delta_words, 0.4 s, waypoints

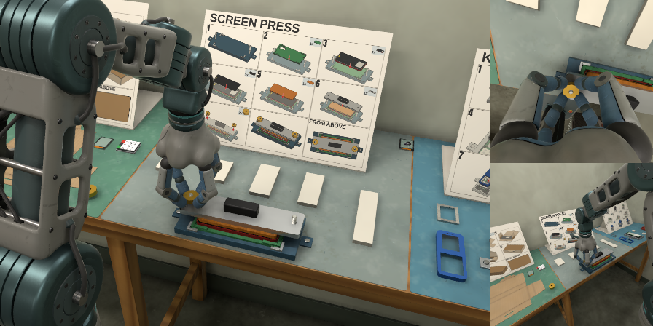R -89 589 684, 0 100 0, 66 0 -75, 25, tips 0 -22 156, 21 0 157, 0 21 156, -22 0 157. Camera 647, 1 60 80, 100 -2 0

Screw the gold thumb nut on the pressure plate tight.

R up 1 near 1 cw 29 close 15t500505498i490500496m500490496r510500496
